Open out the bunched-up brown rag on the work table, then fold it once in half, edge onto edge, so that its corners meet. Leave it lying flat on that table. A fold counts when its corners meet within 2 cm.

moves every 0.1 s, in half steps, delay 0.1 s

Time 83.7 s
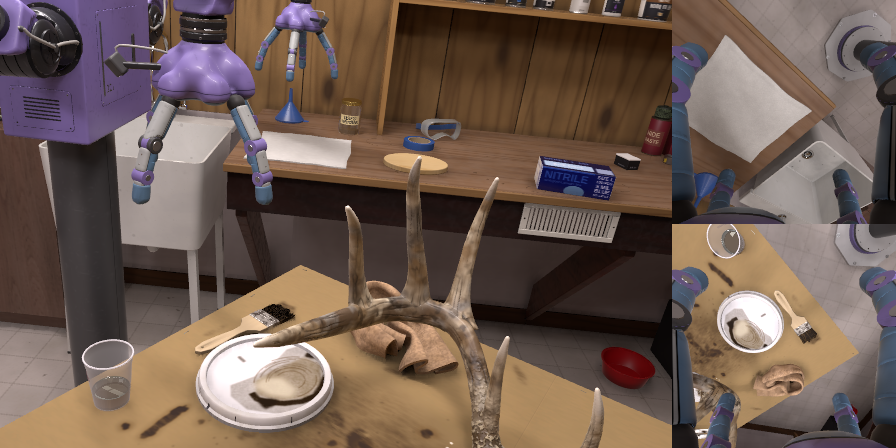C524 R461571446500600500554500584195t500390679i609500679m500609679r391500679 L479571678500600500490500400195t500610679i610500679m500390679r390500679

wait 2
R503502507503500499500
R506506516507498497500
R510510525512496496500
R516514534519494493500
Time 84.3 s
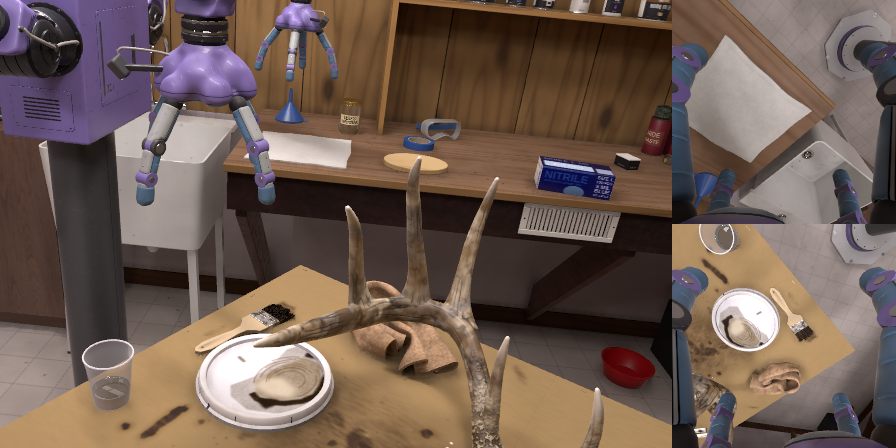C524 R462572449502600505553495585195t500390679i609500679m500609679r391500679 L479571678500600500491500400195t500610679i610500679m500390679r390500679

R519516544524494492500
R523514553528494490500
R526512562530496486500
R530508567534496484500
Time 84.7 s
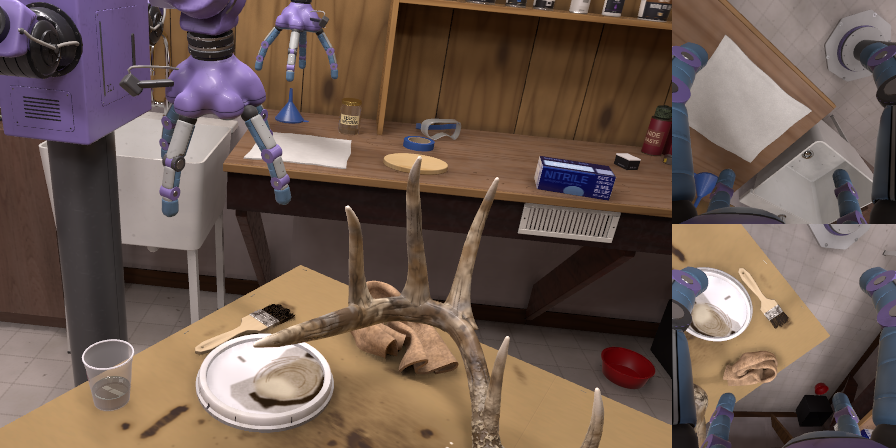C524 R467575461508597524548475584195t500390679i609500679m500609679r391500679 L479571678500600500491500400195t500610679i610500679m500390679r390500679

R534502572540498483500
R536496573542500482500
R539488573544502481500
R541482569545504479500
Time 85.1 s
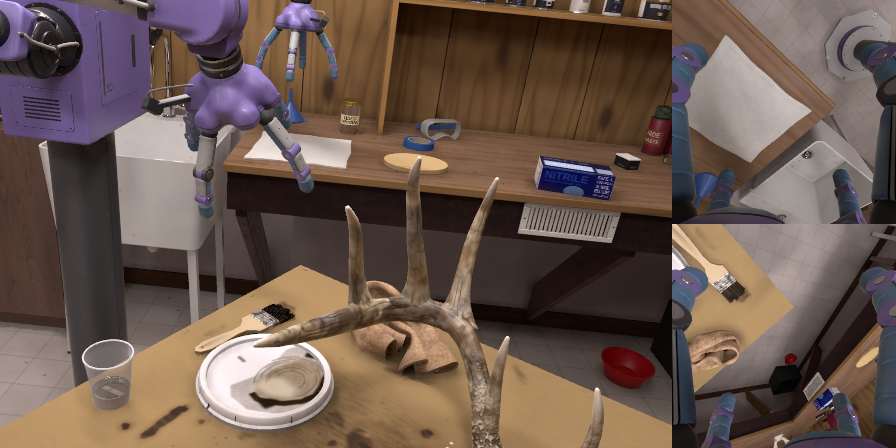C524 R475574478519584550543447573195t500390679i609500679m500609679r391500679 L479571678500600500491500400195t500610679i610500679m500390679r390500679

R542476563545508479500
R542470556544510481500
R542464549542512482500
R542464539540514486500
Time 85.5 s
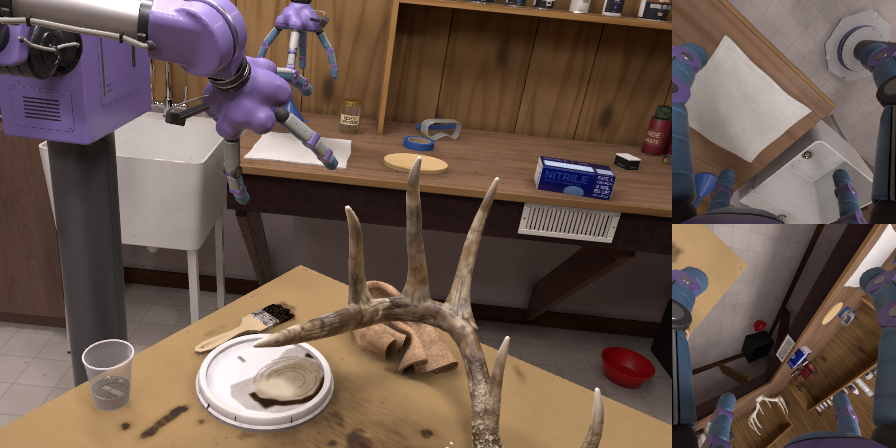C524 R484567491533562571538423550195t500390679i609500679m500609679r391500679 L479571678500600500491500400195t500610679i610500679m500390679r390500679

R538464529539516487500
R536466521536516488500
R533468515531516489500
R531474508526514493500
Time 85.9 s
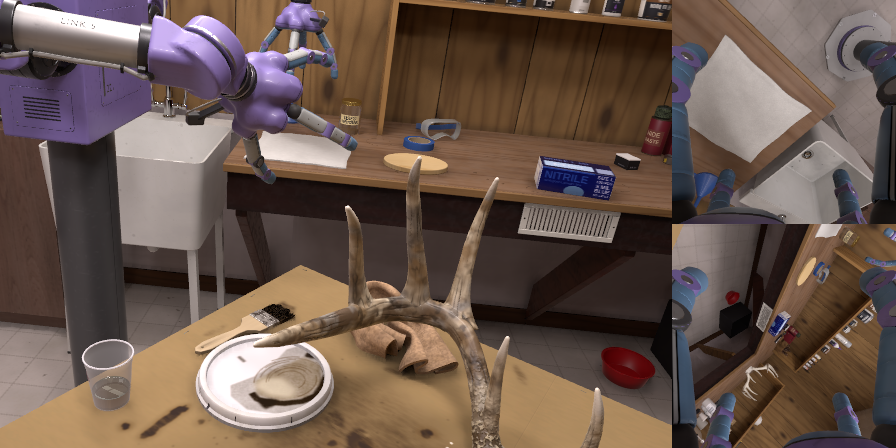C524 R492559496545540579536410525195t500390679i609500679m500609679r391500679 L479571678500600500491500400195t500610679i610500679m500390679r390500679

R527478503523512494500
R522484500518510495500
R514488500514508497500
R510492499508506498500
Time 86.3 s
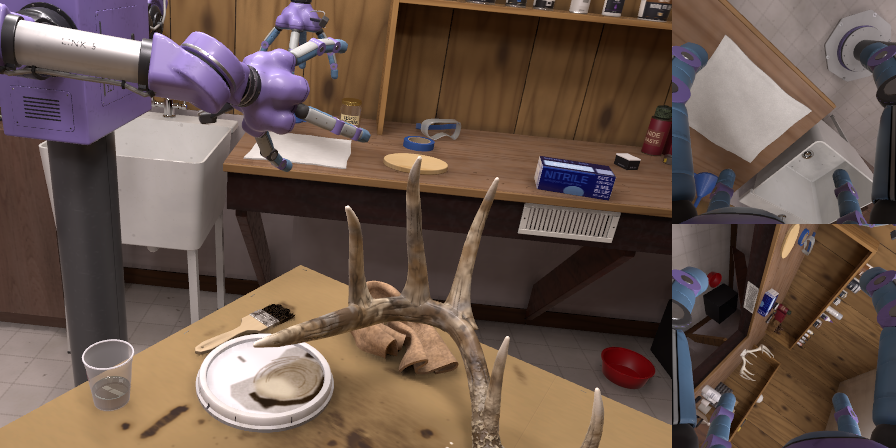C524 R497555496552528581535407510195t500390679i609500679m500609679r391500679 L479571678500600500491500400195t500610679i610500679m500390679r390500679

hold
hold
hold
hold
R501502498502502501500
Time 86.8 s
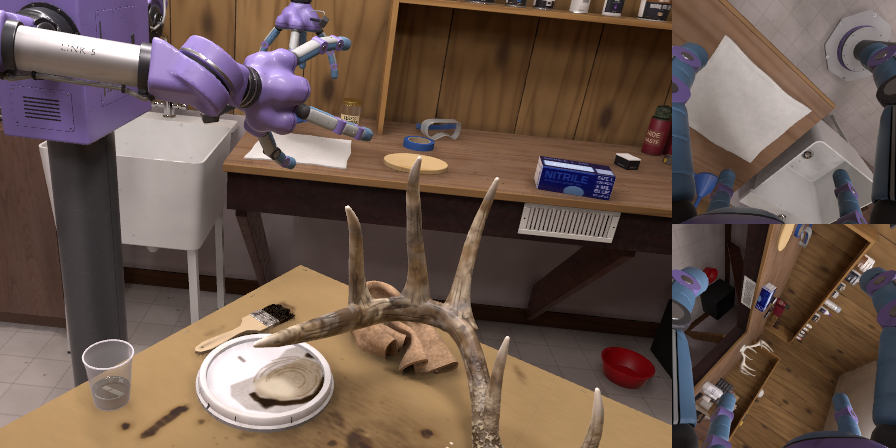C524 R497555496553527580534406508195t500390679i609500679m500609679r391500679 L479571678500600500491500400195t500610679i610500679m500390679r390500679

R504508498503504502500
R507514497506504502500
R510522495508506503500
R513528492511510505500
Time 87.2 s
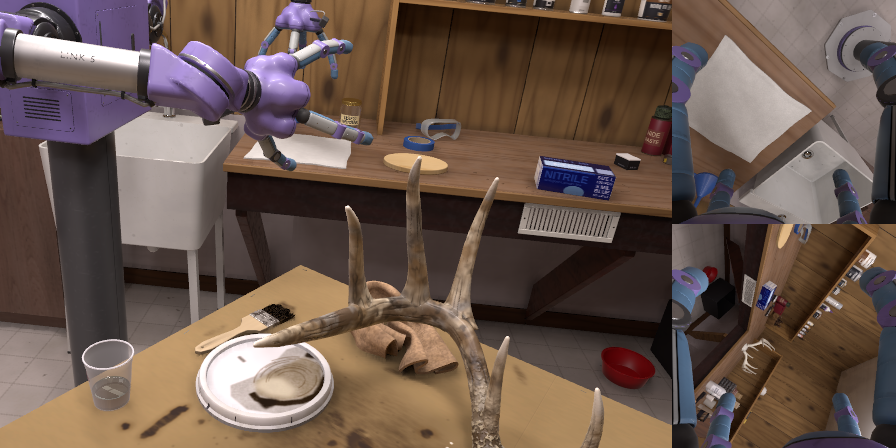C524 R499557496555525580536407504195t500390679i609500679m500609679r391500679 L479571678500600500491500400195t500610679i610500679m500390679r390500679

R516534489515514507500
R518538490517516506500
R518544490517516506500
R519548489519518508500
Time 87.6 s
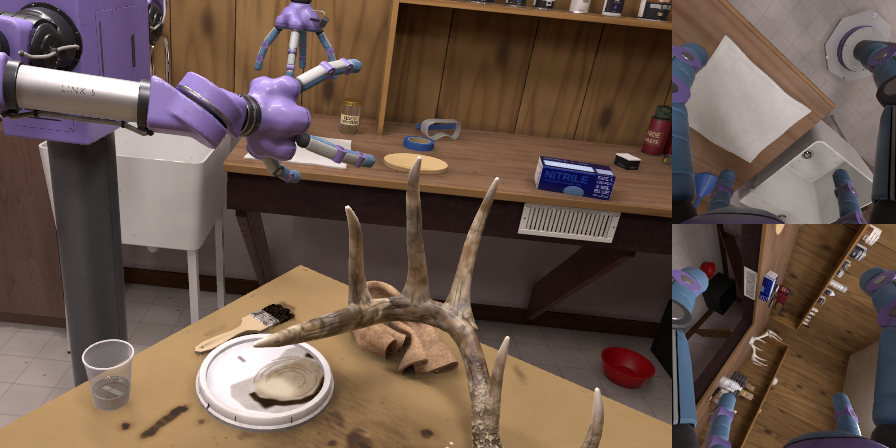C524 R502564493562518577540409490195t500390679i609500679m500609679r391500679 L480571678500600500491500400195t500610679i610500679m500390679r390500679

R519548489521518509500
R520548491522518507500
R519550493523520508500
R517548492523518508500
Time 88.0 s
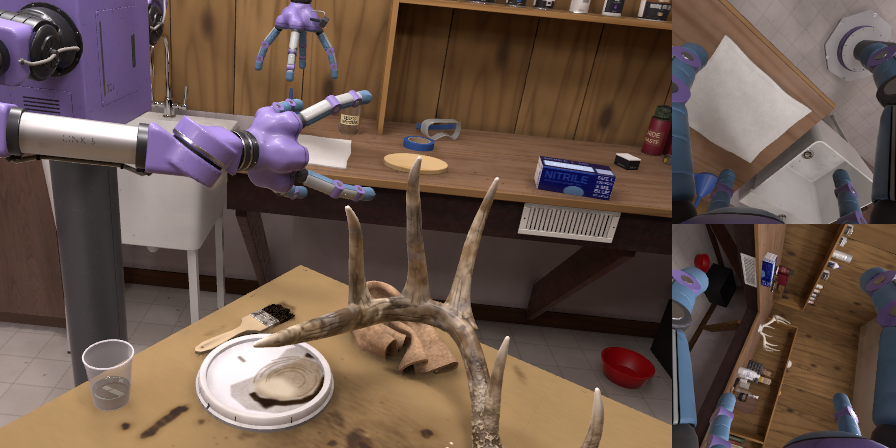C524 R506574491571510570542414470195t500390679i609500679m500609679r391500679 L479571678500600500491500400195t500610679i610500679m500390679r390500679

R514544493521518509500
R514540493519516508500
R510538495517514506500
R508532495517514506500
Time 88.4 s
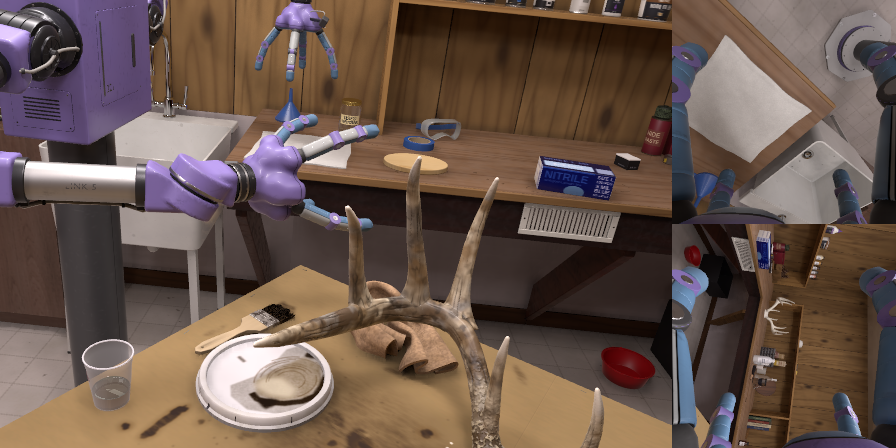C524 R510583489578504562542423452195t500390679i609500679m500609679r391500679 L479571678500600500491500400195t500610679i610500679m500390679r390500679

R505526496513512506500
R504520498509508504500
R504512498506506502500
R503506499
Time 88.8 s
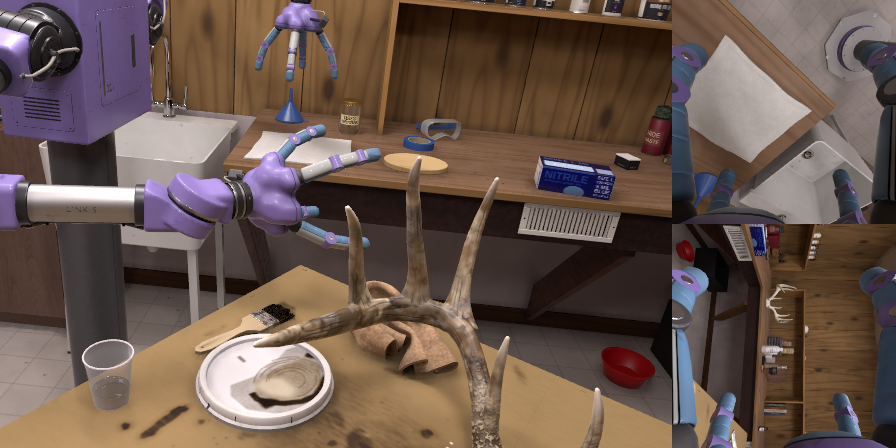C524 R511588488583501556540429442195t500390679i609500679m500609679r391500679 L480571678500600500491500400195t500610679i610500679m500390679r390500679

hold
R500500500
R500500500502500501500
hold
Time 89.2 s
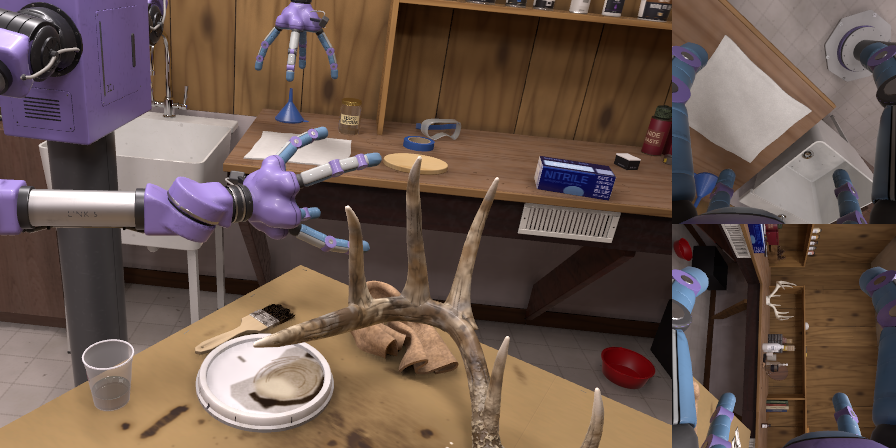C524 R511589488583501555540429442195t500390679i609500679m500609679r391500679 L479571678500600500491500400195t500610679i610500679m500390679r390500679

R500498500503502499500t500511500i490500500m500490500r510500500
R502496501506508499500t500512500i488500500m500488500r512500500
R505496503513514499500t500511500i489500500m500489500r511500500
R508498503519522500500t500507499i490500499m500490499r510500499
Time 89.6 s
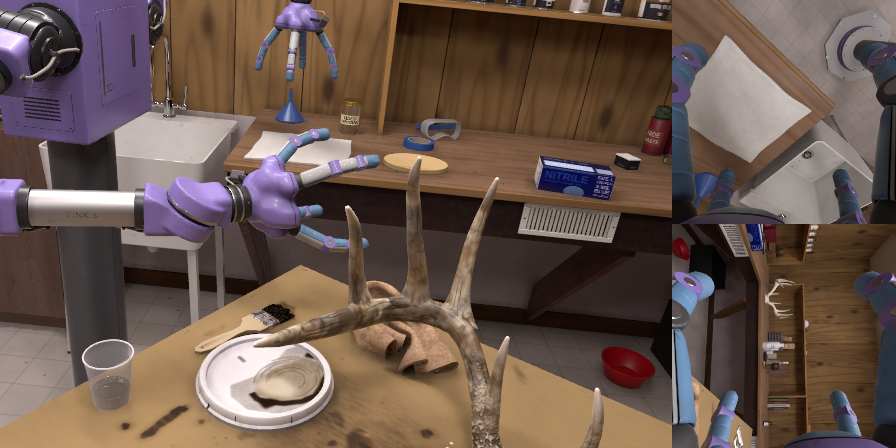C524 R512588488585499552537431438179t500401679i599500679m500599679r401500679 L479571678500600500491500400195t500610679i610500679m500390679r390500679

R509504501522526502500t500505500i489500500m500489500r511500500
R508510498521530504500t500505500i489500500m500489500r511500500
R509512497519532508500t500506500i488500500m500488500r512500500
R508516498517532511500t500507500i496500500m500495500r504500500
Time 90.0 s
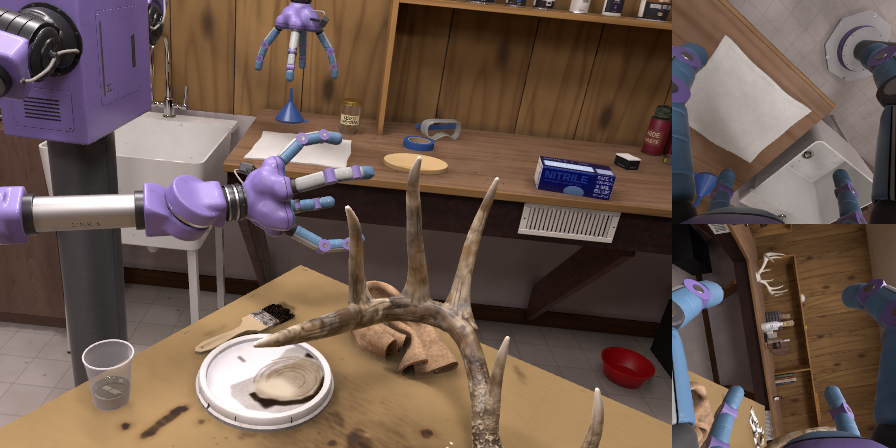C524 R514589487594494534525443422160t500408679i587500679m500587679r413500679 L479571678500600500491500400195t500610679i610500679m500390679r390500679

R508518498516530513500t500508500i496500500m500496500r504500500
R507518500516530515500t500508500i497500500m500497500r503500500
R507514500515530517500t500502500i490500500m500490500r510500500
R509510501514528519500i498500500m500498500r502500500
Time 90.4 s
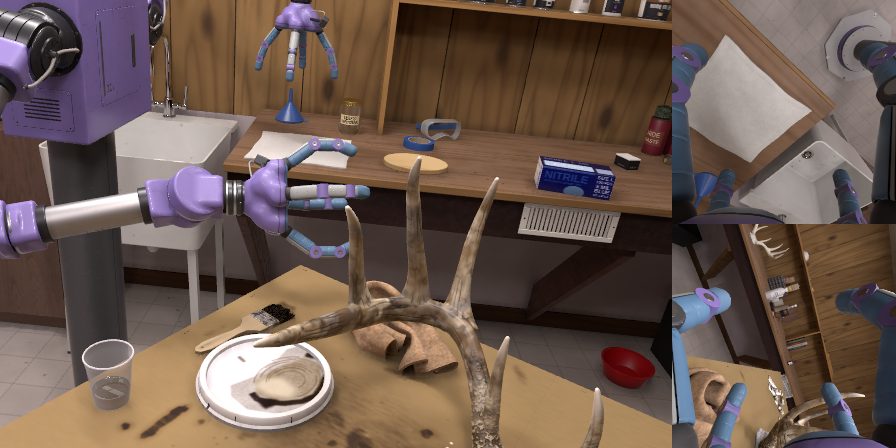C524 R516593486599501512511455411144t500417679i581500679m500581679r419500679 L479571678500600500491500400195t500610679i610500679m500390679r390500679

R510506499514528519500t500501500i499500500m500499500r501500500
R511502498516528520500t500504500i503500500m500503500r497500500
R511498498516528520500t500504500
R514498497517526521500
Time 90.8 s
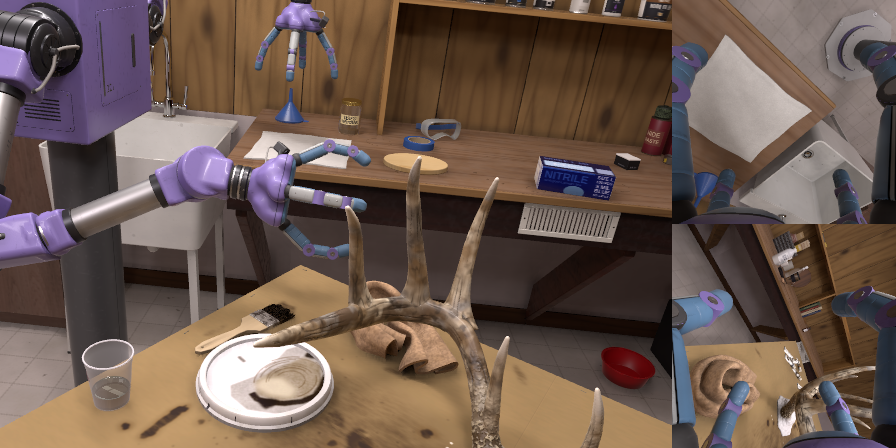C524 R518594485599514492498466406140t500419679i579500679m500579679r421500679 L479571678500600500491500400195t500610679i610500679m500390679r390500679

R516496498519526522500
R517496496519524522500
R518496498520524520500
R520498499522522521500
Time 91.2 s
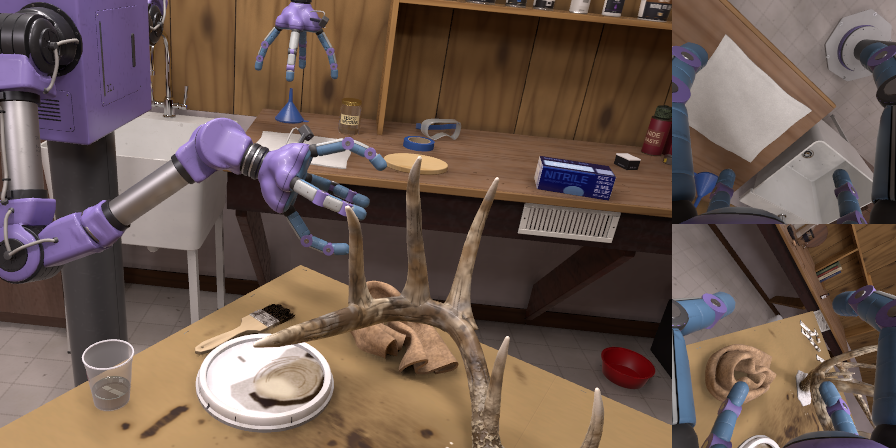C524 R521594484593531479485478404139t500420679i580500679m500579679r420500679 L479571678500600500490500400195t500610679i610500679m500390679r390500679

R521500501521522523500
R522500502523520524500
R527502503523520524500
R530502498521518526500
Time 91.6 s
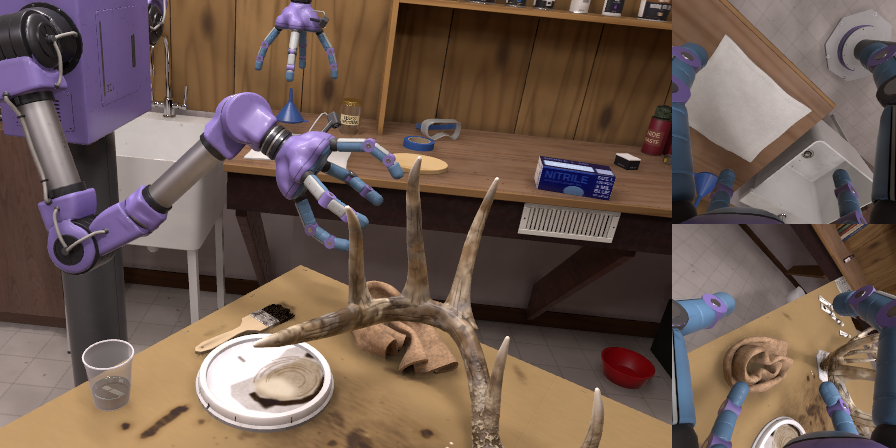C524 R525595484582549472474490404139t500420679i580500679m500579679r420500679 L479571678500600500490500400195t500610679i610500679m500390679r390500679

R530504493520518527500
R529506485519518526500
R525506480515516524500
R519506479513514520500
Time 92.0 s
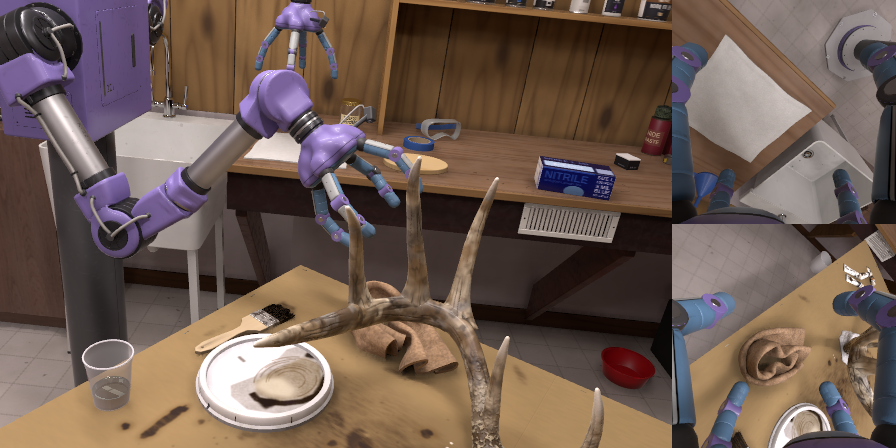C524 R531597482568568471462498407139t500420679i580500679m500579679r420500679 L479571678500600500490500400195t500610679i610500679m500390679r390500679

R511504483508510513500
R504502491504504505500
hold
hold
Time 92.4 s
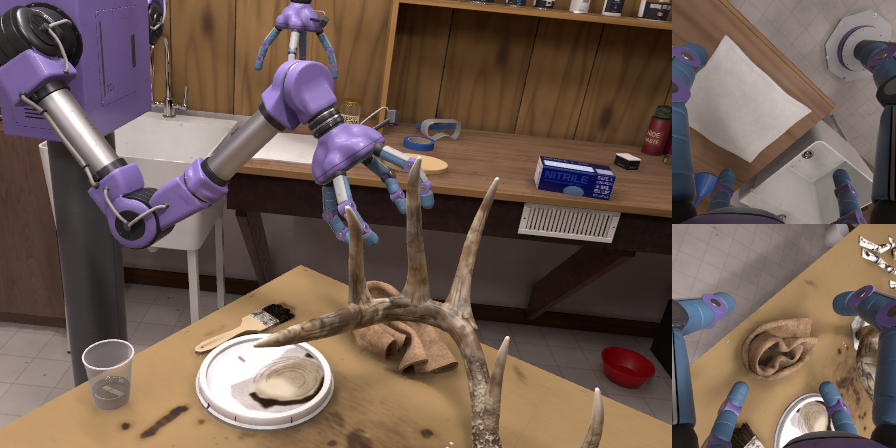C524 R533598479561574472457500410139t500420679i580500679m500579679r420500679 L479571678500600500491500400195t500610679i610500679m500390679r390500679

hold
R511512486495502504500t500511500i490500500m500490500r510500500
R526522471492504509500t500512500i488500500m500488500r512500500
R538534456487504513500t500511500i488500500m500488500r512500500
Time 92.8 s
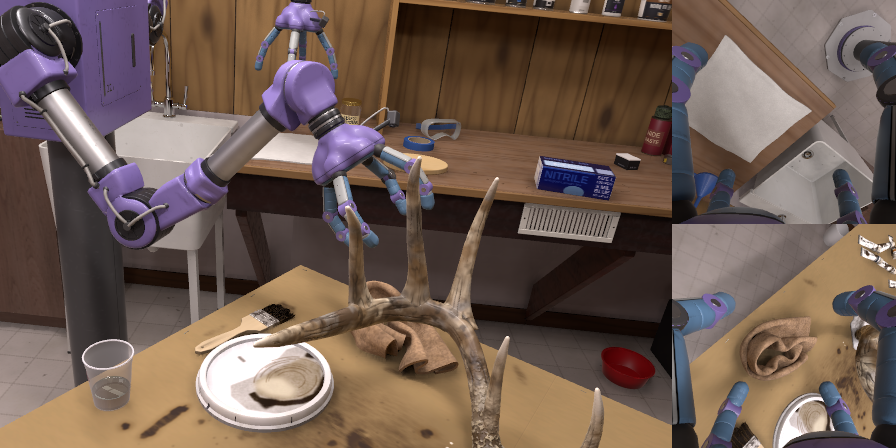C524 R534599477559575469457497410130t500425679i576500679m500575679r424500679 L479571678500600500491500400195t500610679i610500679m500390679r390500679

R545540446483504515500t500511500i488500500m500488500r512500500
R551546440482506517500t500511500i488500500m500488500r512500500
R554546439482508517500t500512500i488500500m500488500r512500500
R552548438480506516500t500512500i488500500m500488500r512500500
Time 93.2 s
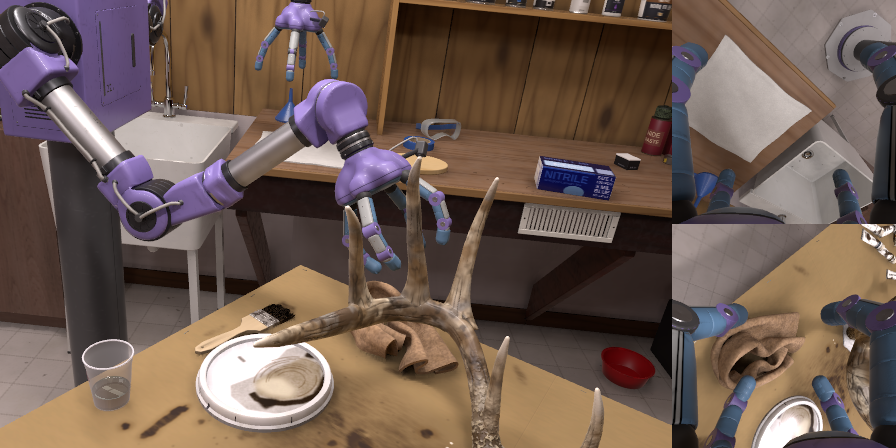C524 R544608465548578459454482413101t500440679i561500679m500561679r439500679 L480571678500600500491500400195t500610679i610500679m500390679r390500679

R552548438480506516500t500512500i488500500m500488500r513500500
R551546440480506516500t500513500i487500500m500487500r513500500
R549542443481506514500t500504499i495500499m500495499r505500499
R544542450485504512500t500503500i497500500m500497500r503500500
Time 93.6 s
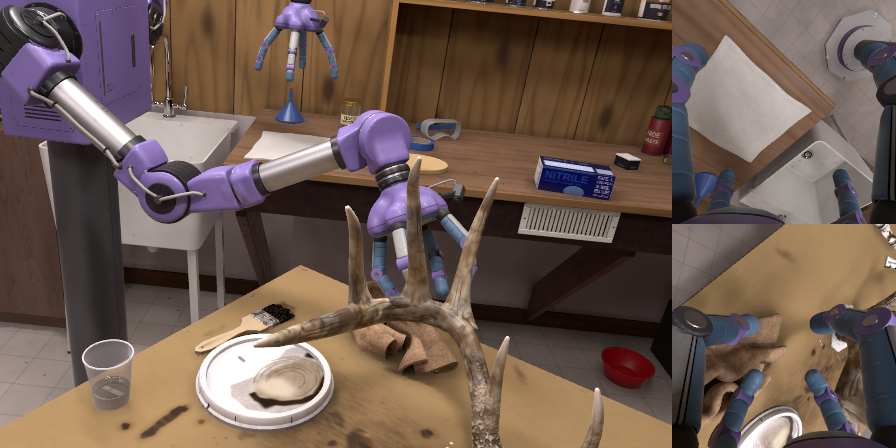C524 R554619452535577447454465419072t500455679i547500679m500547679r453500679 L480571678500600500490500400195t500610679i610500679m500390679r390500679

R539544454486502510500t500505499i492500498m500492498r508500498
R529544466488502507500t500515495i480500493m500480493r520500493
R517540480493500503500t500504498i494500498m500494498r506500498
R509536489t500509497i487500496m500487496r513500496
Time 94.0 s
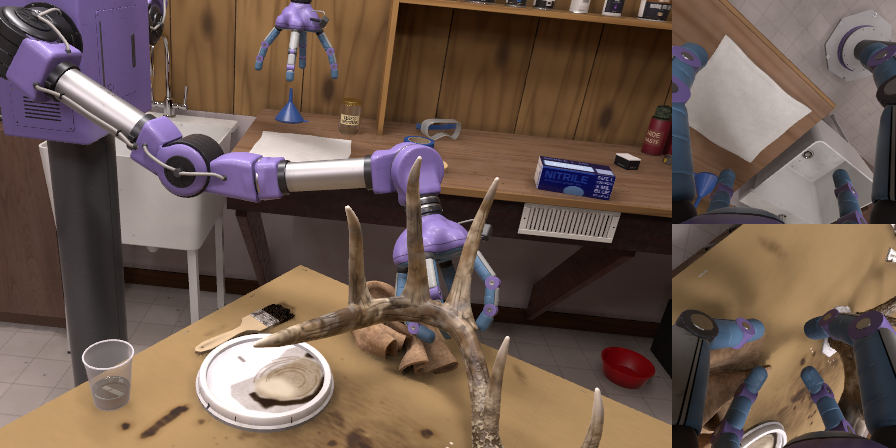C524 R561628443527575440455455423051t500464676i535500675m500535675r465500675 L480571678500600500490500400195t500610679i610500679m500390679r390500679

R505532492t500493503i509500504m500510504r490500504
R503530495t500494503m500508504
R503528495
R500520496r494500502
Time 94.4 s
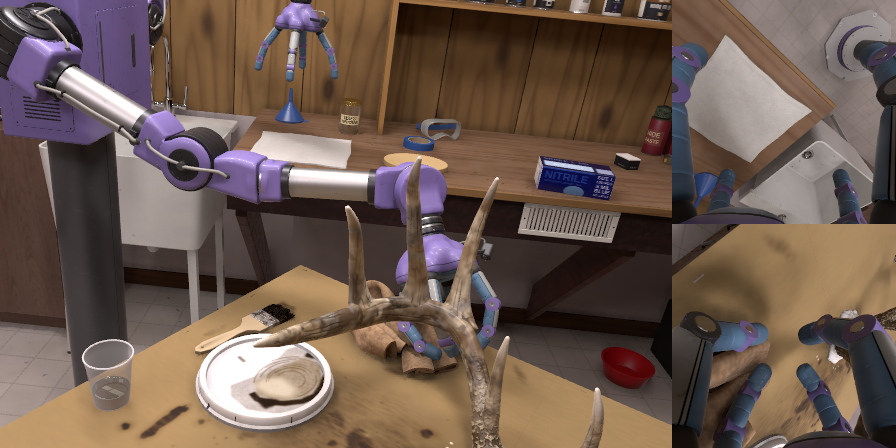C524 R562634441528574439455454423061t500459678i539500678m500540678r461500677 L479571678500600500491500400195t500610679i610500679m500390679r390500679

R499512497r495499502
Rm500501500r494498502
Rr492498503
Rt500501500m500498500r494498503
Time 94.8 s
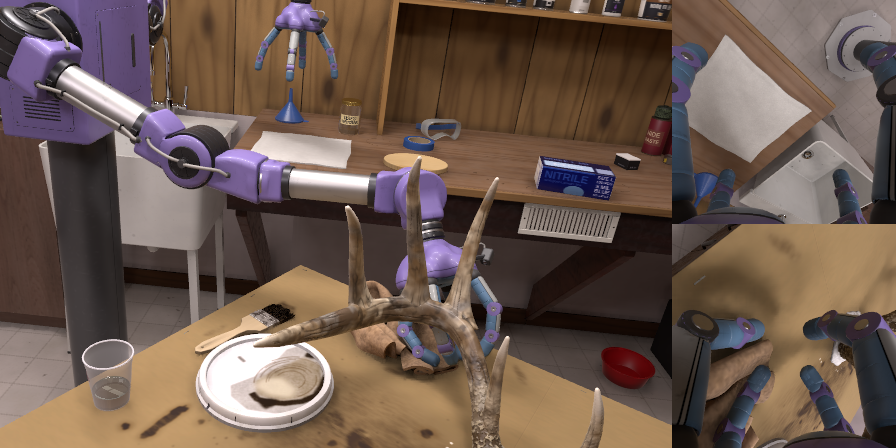C524 R562635441528575440455454423064t500458679i542500678m500542679r462501677 L479571678500600500491500400195t500610679i610500679m500390679r390500679

R500510500t500505500i496500501m500495500r501499502
Ri496500500r502499501
R500512500t500505500i495500500m500495500r503499501
R499510502t500505500i494500500m500494500r503498501
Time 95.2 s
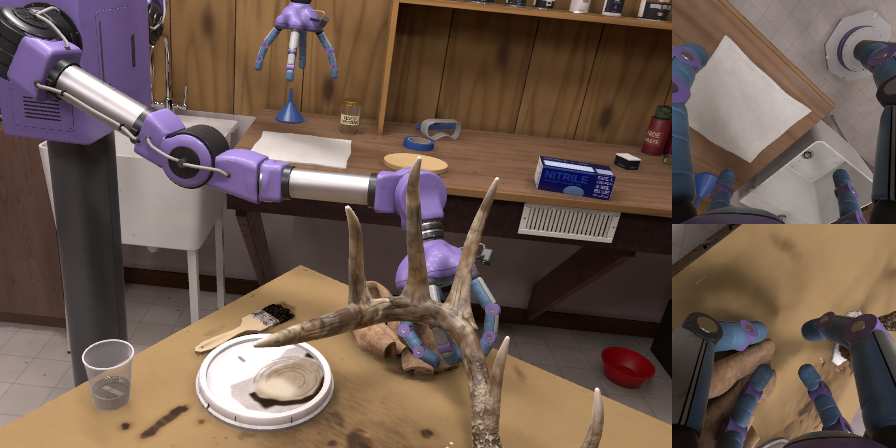C524 R562636441527575440455454423055t500463679i538500679m500537679r466503678 L479571678500600500490500400195t500610679i610500679m500390679r390500679

R501510503t500505500r503497501
R501510503t500505500i495500500m500494500r503497501
R501510503t500505500i494500500m500494500r503497501
R500510504t500505500i494500500m500494500r503497501
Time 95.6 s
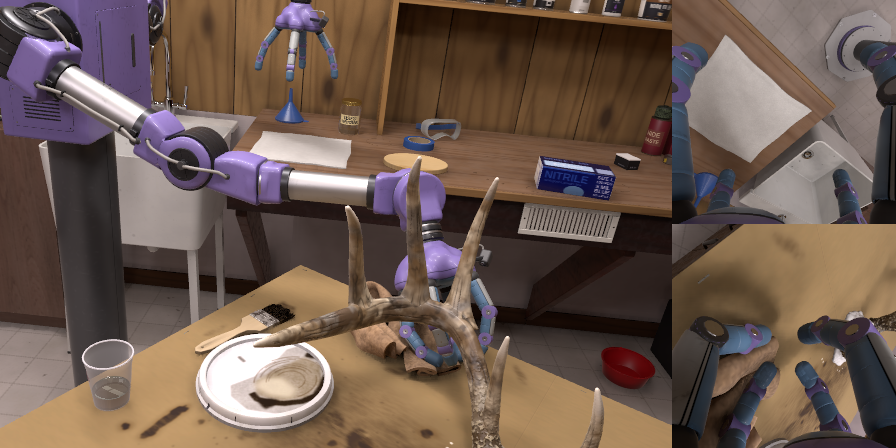C524 R562637442528575439455454423043t500469679i532500679m500531679r472503678 L479571678500600500491500400195t500610679i610500679m500390679r390500679

R500510504t500505500i495500500m500494500r503497501
R500510504t500505500i494500500m500494500r503497501
R500508504t500505500i494500500m500494500r503496501
R500508504t500505500i494500500m500494500r503496501
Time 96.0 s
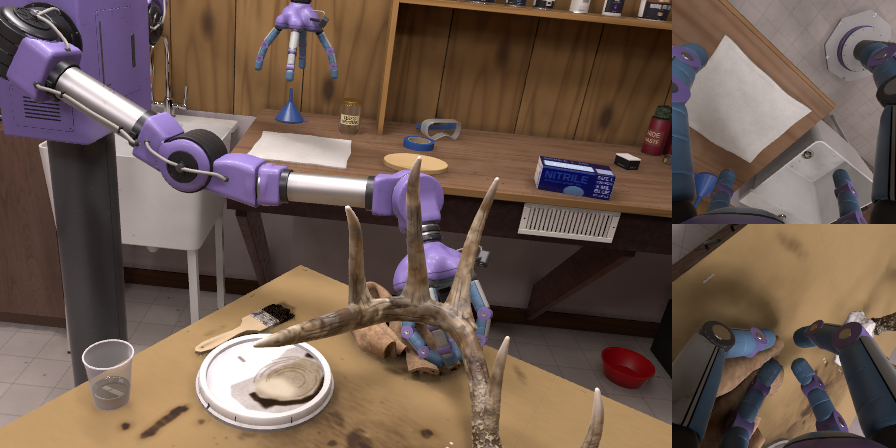C524 R561637442528574439455454423030t500475679i526500679m500524679r479504678 L479571678500600500491500400195t500610679i610500679m500390679r390500679

R500508504t500505500i494500500m500494500r503496501
R500508504t500505500i494500499m500494499r503496501
R500508504t500505500i494500499m500493499r503496501
R500508504t500505500i494500500m500494500r503496501
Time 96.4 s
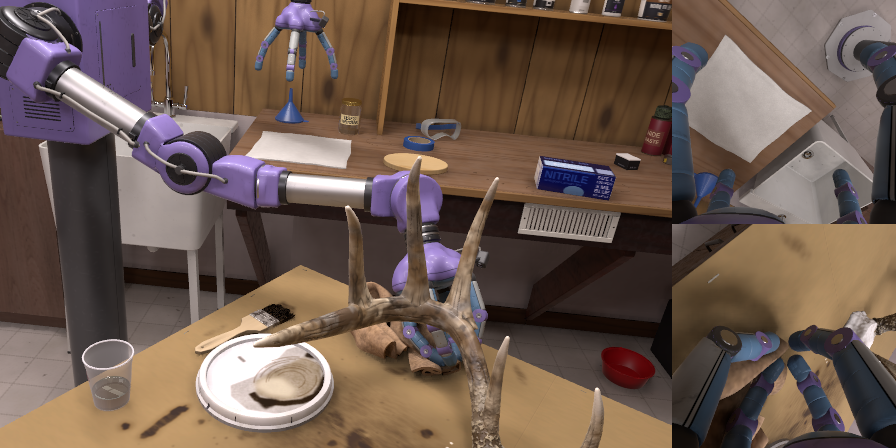C524 R561638443528574439455454423017t500481679i519500679m500517679r484504678 L479571678500600500491500400195t500610679i610500679m500390679r390500679

R500508504t500505500i495500500m500495500r503496501
R500508504t500506500i495500500m500494500r504496501
R500508504t500506499i494500499m500493499r504496500
R500508504t500507499i494500500m499493499r505496500
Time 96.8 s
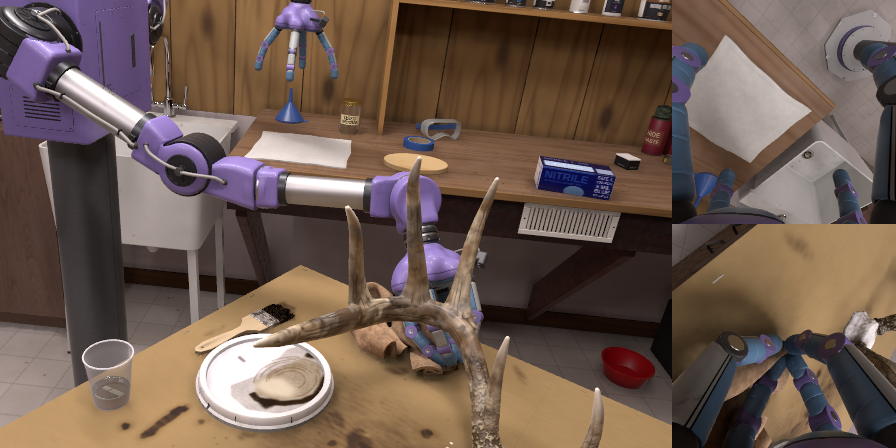C524 R561638444528574439455454423010t500484681i513500679m501514681r487504680 L479571678500600500491500400195t500610679i610500679m500390679r390500679

R500508504t500503498i495500500m499491500r507496499
R498508506i494500499m499489499r508495500
Ri492500501m499488498r510495500
Ri492501500r510495498
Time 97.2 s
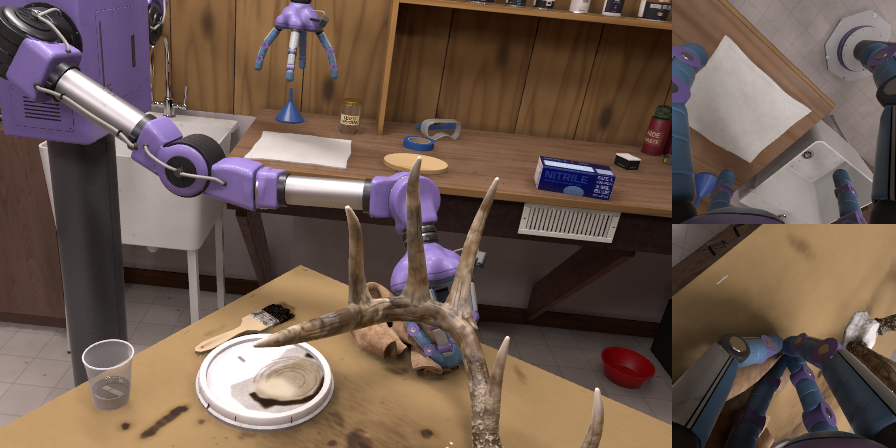C524 R561639444528574439455454423009t500484680i511499682m503512684r490505683 L479571678500600500491500400195t500610679i610500679m500390679r390500679

R499508502i490501498
Rt500514492i479502485m497473485r523495486
Rt500524485i465502472m496458473r536495474
Rt500531479i456502462m496448462r546495463
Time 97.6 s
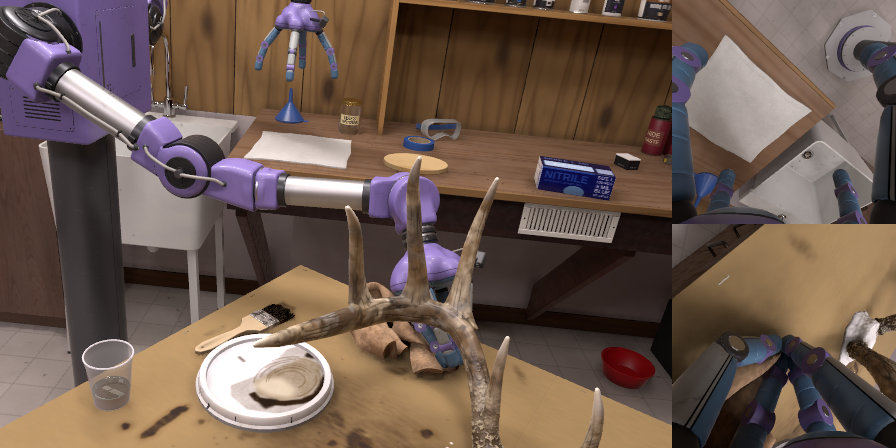C524 R561639445529574439455454423005t500485680i510497682m505510684r492505682 L479571678500600500491500400195t500610679i610500679m500390679r390500679

R501500503t500529480i456503464m495451464r545495465
R501484506t500528481i459505467r543494466
R504466512r542493467
R506456516
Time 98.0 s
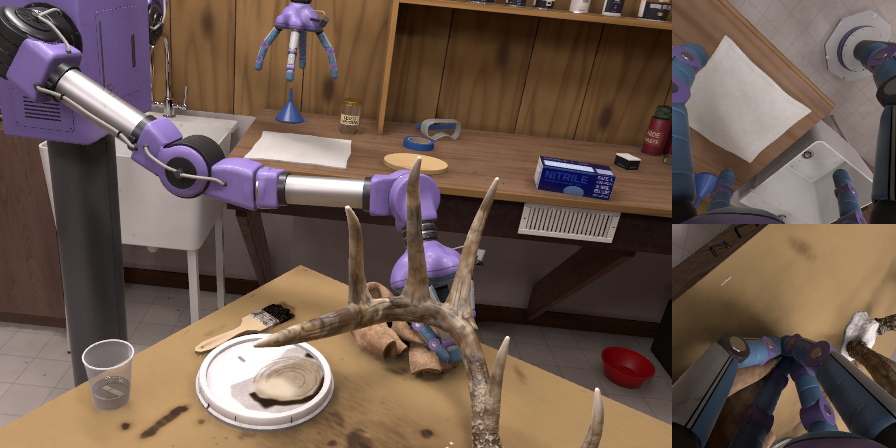C524 R561636446529574439455455423001t500487679i508495680m514507682r500507678 L480571677500600500490500400195t500610679i610500679m500390679r390500679

R505456515r536493471
R504460512
R502470511
hold
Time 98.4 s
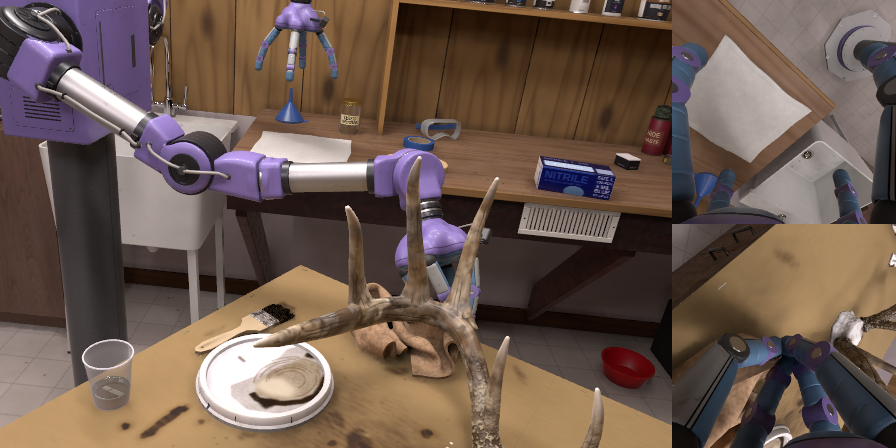C524 R562628449529574440455455423002t500487679i508495681m516508682r502508677 L479571678500600500491500400195t500610679i610500679m500390679r390500679

R501496503
hold
hold
hold
R497480505
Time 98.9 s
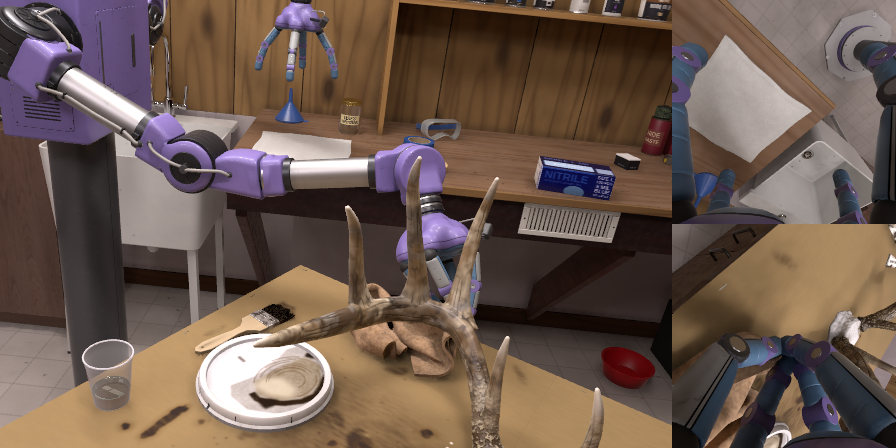C524 R562627449528574439455455423002t500487679i508495681m516508682r502508677 L479571678500600500491500400195t500610679i610500679m500390679r390500679

R492456512
R490430520
R486416525
R485406526
